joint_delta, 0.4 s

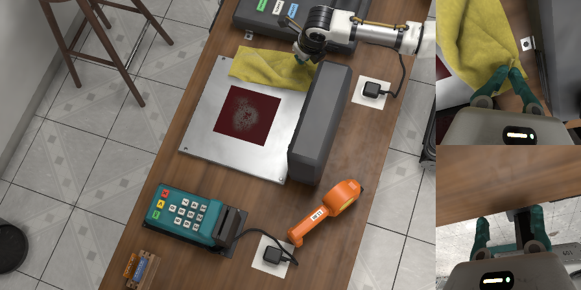R joints -32 20 2 104 -1 55 35, 399 46 58, 1 0 -100, 0 -100 0, 72. L joints 36 76 70 34 119 -78 -39, 649 354 43, 23 -6 -97, -55 -83 -8, 1. Torso joints 610. Camera 437 1037 1256, 26 -29 -92, -92 -36 -14

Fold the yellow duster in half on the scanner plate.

R500500500500500500500500 L484493492477491486496499
